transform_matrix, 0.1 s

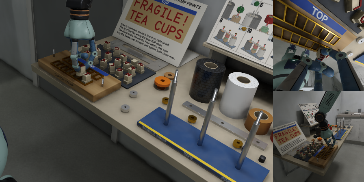R 339 -13 76, -15 -19 -97, 3 -98 19, 27, tips 0 28 102, 16 8 147, -16 8 146. Base. Camera -232 -695 589, 66 50 -56, 66 -74 11
matrix: 0.988 0.033 -0.150 0.339 0.003 -0.981 -0.194 -0.013 -0.154 0.191 -0.969 0.076; gripper: 0.027; thumb: 0.000 0.028 0.102; index: 0.016 0.008 0.147; middle: -0.016 0.008 0.146
base: 0.000 0.000 0.000

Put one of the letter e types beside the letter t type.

matrix: 0.988 0.036 -0.150 0.339 0.006 -0.981 -0.195 -0.013 -0.154 0.192 -0.969 0.075; gripper: 0.012; index: 0.007 0.007 0.143; middle: -0.007 0.008 0.143
